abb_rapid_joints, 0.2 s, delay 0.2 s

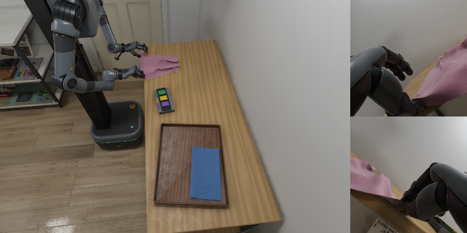R joints -21 34 -57 89 -112 -61 132, 322 -96 21, 77 -1 -64, 64 8 76, 0, tips 16 40 124, 24 50 125, 6 46 124, -14 43 56. L joints -10 46 -70 93 -98 -71 132, 331 134 30, 77 0 -64, -64 8 -76, 53, tips 17 -12 124, 27 -81 125, 6 -82 125, -13 -40 67. Torso joints 766. Base. Camera 437 -1127 953, 6 58 -81, 99 -11 -1
T_ROB_R: MoveAbsJ [-21.2,34.4,-56.7,89.4,-112.2,-61.4,132.3], vmax, fine, tool0;
T_ROB_R: g_MoveTo 0.0;
T_ROB_R: Set_thumb [16.2,39.6,123.7];
T_ROB_R: Set_index [23.7,50.0,124.8];
T_ROB_R: Set_middle [5.6,45.5,123.7];
T_ROB_R: Set_ring [-13.6,43.3,56.0];
T_ROB_L: MoveAbsJ [-9.8,46.4,-70.2,93.1,-97.9,-70.5,132.4], vmax, fine, tool0;
T_ROB_L: g_MoveTo 53.4;
T_ROB_L: Set_thumb [16.8,-11.6,123.6];
T_ROB_L: Set_index [26.7,-81.2,124.8];
T_ROB_L: Set_middle [5.6,-81.7,124.8];
T_ROB_L: Set_ring [-13.1,-40.1,66.6];
Set_torso [765.5];
Set_base [0.0,0.0,0.0];

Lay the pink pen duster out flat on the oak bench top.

T_ROB_R: Set_thumb [21.5,70.8,108.2];
T_ROB_R: Set_index [21.8,31.5,115.9];
T_ROB_R: Set_middle [5.6,33.2,116.1];
T_ROB_R: Set_ring [-13.4,43.4,56.0];
T_ROB_L: MoveAbsJ [-10.1,45.7,-70.7,91.5,-98.7,-71.2,133.3], vmax, fine, tool0;
T_ROB_L: g_MoveTo 39.9;
T_ROB_L: Set_thumb [16.9,-18.0,123.6];
T_ROB_L: Set_index [25.9,-73.1,124.8];
T_ROB_L: Set_middle [5.6,-73.6,124.8];
T_ROB_L: Set_ring [-13.4,-39.5,66.7];
